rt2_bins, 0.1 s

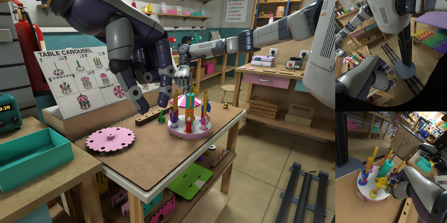R 525 -414 165, -15 12 -98, 0 99 12, 0, tips 16 40 125, 16 54 126, 6 45 63, -10 43 56, -22 42 51. L 401 319 385, -29 17 -94, 50 87 0, 6, tips 15 -32 124, 15 -62 125, 7 -43 74, -10 -40 66, -21 -39 59. Base. Camera 307 540 471, 29 -87 -39, -95 -32 0

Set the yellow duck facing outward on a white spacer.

0 128 129 114 128 128 128 255 128 128 128 128 128 128 128 128 128 128 128 128 128 128 128 128 128 128 128 128 128 239 128 128 128 128 128 128 128 128 128 128 128 128 128 128 128 128 128 128
